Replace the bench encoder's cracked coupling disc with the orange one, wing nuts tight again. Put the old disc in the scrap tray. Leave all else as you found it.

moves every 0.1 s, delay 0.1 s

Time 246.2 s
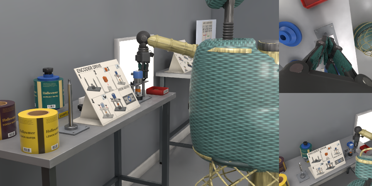C512 R504591824501600501532501405003e619562820

R500499497499513501500
R499500498
hold
R500500500500495500503
R501493501500476500500
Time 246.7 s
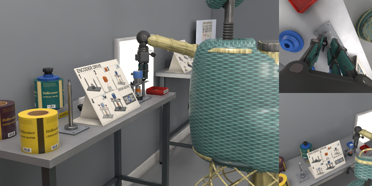C512 R504591823500600500528501404025e620563820

R501488502500458500500
R500491502500450500500
R500498502500448500500
R501501502500448500500
R501502503500449500500
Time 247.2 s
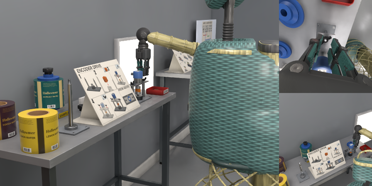C512 R504587822500600500596500471025e619562820

R501502503500449500500
R501502503500448501500
R501501501500448501500
R500499499501449500500
R499498497501449500500
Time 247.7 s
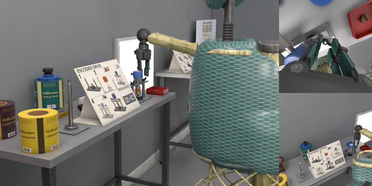C512 R504588824500600500578500562025e620563820

R499498496501448500500
R499498496501448501500
R499498496501453501500
R499500497500464500500
R500503497500477500500
